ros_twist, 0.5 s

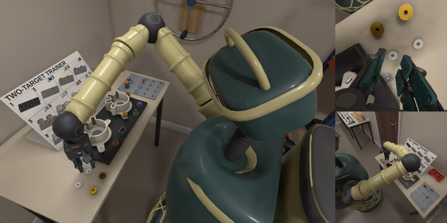R 508 158 66, 0 0 -100, 54 84 0, 30. Base. Camera 101 324 737, 31 -64 -70, -85 -51 9

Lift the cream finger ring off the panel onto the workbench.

twist: {linear: {x: 0.037, y: -0.108, z: 0.122}, angular: {x: 0.00, y: 0.01, z: 0.13}}
gripper: {position: 0.030}
cmd_vel: {linear: {x: 0.000, y: 0.000}, angular: {z: 0.000}}
